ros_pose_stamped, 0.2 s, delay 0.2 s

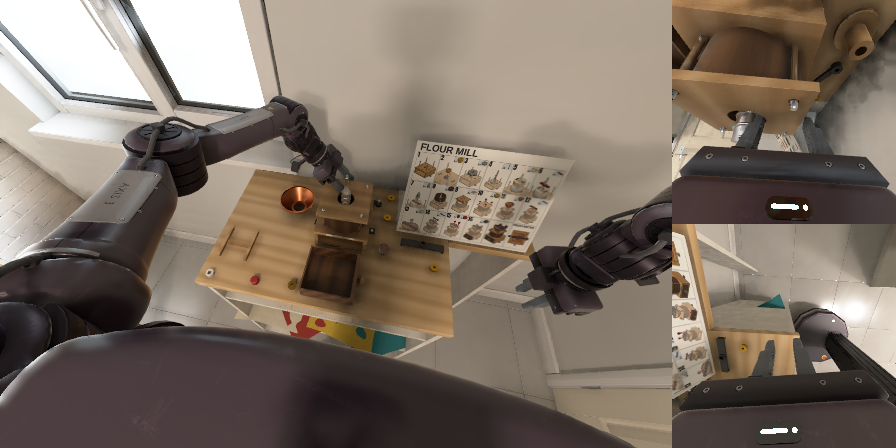R 364 -341 212, 0 0 -100, -99 -17 0, 26. L 641 91 161, 2 -66 -75, 100 3 0, 55. Base. Head 12 56. Camera 125 14 719, 54 12 -83, 22 -98 0
right_pose: {position: {x: 0.3644, y: -0.3405, z: 0.2122}, orientation: {x: 0.764, y: -0.646, z: -0.001, w: 0.000}}
right_gripper: {position: 0.0256}
left_pose: {position: {x: 0.6410, y: 0.0914, z: 0.1611}, orientation: {x: 0.654, y: 0.670, z: -0.244, w: 0.252}}
left_gripper: {position: 0.0550}
base: {forward: 0.0000, left: 0.0000, turn_left: 0.000}
head: {pan: 0.218, tilt: 0.977}

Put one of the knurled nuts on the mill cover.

right_pose: {position: {x: 0.3651, y: -0.3404, z: 0.2120}, orientation: {x: 0.764, y: -0.646, z: -0.001, w: 0.001}}
left_pose: {position: {x: 0.6444, y: 0.0924, z: 0.1733}, orientation: {x: 0.654, y: 0.671, z: -0.244, w: 0.251}}
left_gripper: {position: 0.0632}
